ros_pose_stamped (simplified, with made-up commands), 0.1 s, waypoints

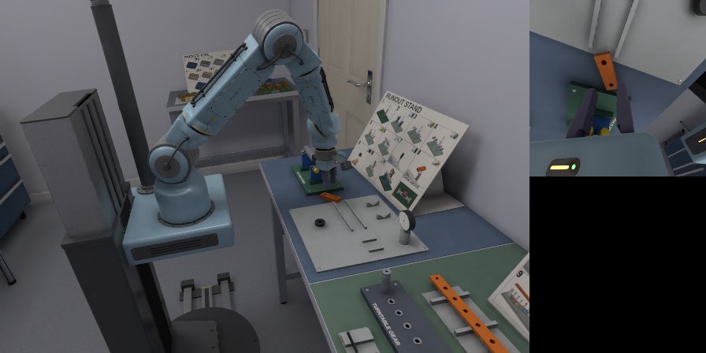R 503 29 62, 1 -10 -100, -84 -54 5, 30. Base. Camera 165 -891 611, 13 88 -46, 98 -19 -8
pose: {position: {x: 0.5034, y: 0.0289, z: 0.0623}, orientation: {x: 0.877, y: -0.478, z: 0.027, w: 0.042}}
gripper: {position: 0.0297}
base: {forward: 0.0000, left: 0.0000, turn_left: 0.000}

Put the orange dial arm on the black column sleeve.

pose: {position: {x: 0.5100, y: 0.0248, z: 0.0448}, orientation: {x: 0.873, y: -0.485, z: 0.026, w: 0.042}}
base: {forward: 0.0001, left: 0.0000, turn_left: 0.000}
